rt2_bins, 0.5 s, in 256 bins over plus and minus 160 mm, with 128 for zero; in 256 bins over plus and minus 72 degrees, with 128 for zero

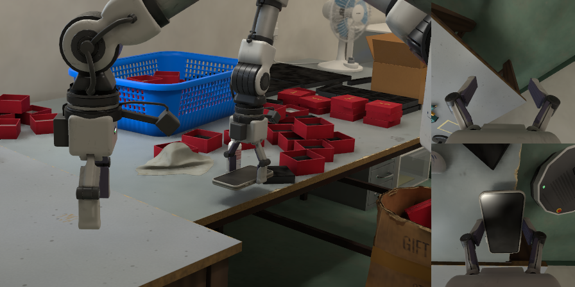R 425 -392 800, 0 0 -100, -75 66 0, 72. L 679 247 961, 0 0 -100, 0 100 0, 96. Camera 569 1085 1297, -5 -96 -28, -100 4 3

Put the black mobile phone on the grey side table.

0 151 152 137 128 128 128 96 128 127 128 128 128 128 0
